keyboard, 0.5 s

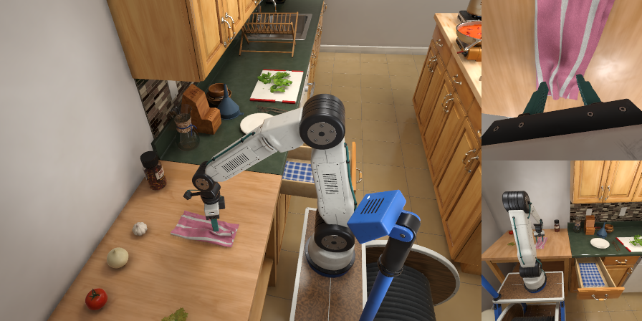R -171 950 737, 1 100 -8, -7 8 99, 54. Camera 1924, -5 66 75, 100 8 0

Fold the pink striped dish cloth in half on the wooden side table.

> d20 r11 s1 i2 e19 l1 x32
